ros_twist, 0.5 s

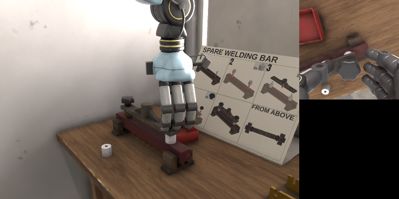R 599 -510 138, -1 0 -100, -99 -10 1, 58, tips 0 -42 176, 30 39 178, 0 39 178, -30 39 178. Camera -69 -401 426, 94 -7 -33, -9 -100 -3

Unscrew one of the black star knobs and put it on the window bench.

twist: {linear: {x: 0.002, y: 0.010, z: 0.008}, angular: {x: 0.00, y: -0.01, z: 0.10}}
gripper: {position: 0.040}
thumb: {thumb_x: 0.000, thumb_y: 0.013, thumb_z: 0.000}
index: {index_x: 0.000, index_y: -0.010, index_z: 0.002}
middle: {middle_x: 0.000, middle_y: -0.011, middle_z: 0.000}
ring: {ring_x: 0.000, ring_y: -0.013, ring_z: 0.000}
